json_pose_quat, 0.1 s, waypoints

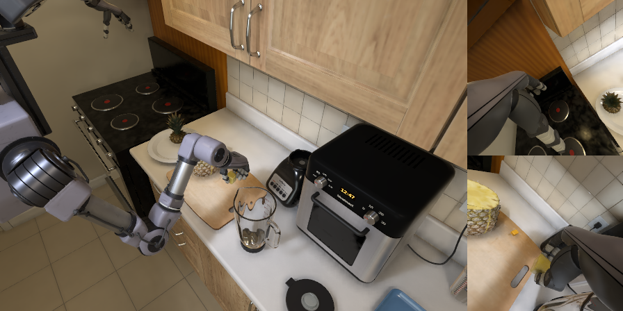R 525 -314 1107, 0 0 -100, 100 6 0, 27, tips 15 23 124, 22 66 126, 5 63 125, -12 57 122, -31 59 109. L 592 425 1431, 0 0 -100, -100 0 0, 96, tips 15 12 123, 26 -105 124, 5 -106 125, -16 -106 122, -40 -102 103. Base. Camera 18 -826 1841, 53 53 -66, 69 -72 -2
{"right": {"position": [0.525, -0.314, 1.107], "rotation": [0.001, 0.687, 0.727, -0.002], "gripper": 0.027, "thumb": [0.015, 0.023, 0.124], "index": [0.022, 0.066, 0.126], "middle": [0.005, 0.063, 0.125], "ring": [-0.012, 0.057, 0.122], "little": [-0.031, 0.059, 0.109]}, "left": {"position": [0.592, 0.425, 1.431], "rotation": [0.000, 0.707, -0.707, 0.000], "gripper": 0.096, "thumb": [0.015, 0.012, 0.123], "index": [0.026, -0.105, 0.124], "middle": [0.005, -0.106, 0.125], "ring": [-0.016, -0.106, 0.122], "little": [-0.040, -0.102, 0.103]}, "base": [0.000, 0.000, 0.000]}

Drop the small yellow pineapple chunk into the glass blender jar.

{"right": {"position": [0.517, -0.335, 1.147], "rotation": [0.001, 0.624, 0.781, 0.002], "gripper": 0.013, "thumb": [0.017, 0.038, 0.121], "index": [0.021, 0.057, 0.124], "middle": [0.005, 0.059, 0.123]}}
